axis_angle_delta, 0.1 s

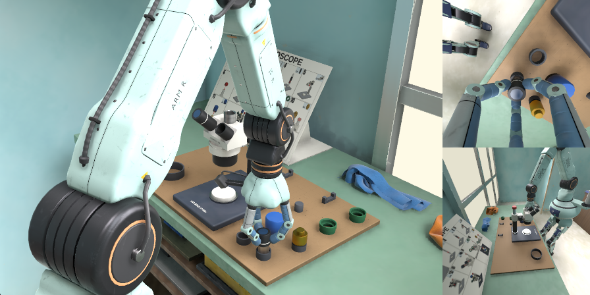R 407 -2 67, 0 0 -100, 98 -20 0, 24, tips 0 -19 145, 18 10 146, -18 10 146. Base. Camera -373 -405 701, 75 49 -44, 55 -84 1

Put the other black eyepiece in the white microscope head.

position: 0.1 0.1 1.7; gripper: 1.0; thumb: 0.0 0.9 -0.4; index: -1.4 -0.7 -0.7; middle: 1.5 -0.7 -0.7
base: 0.0 0.0 0.0
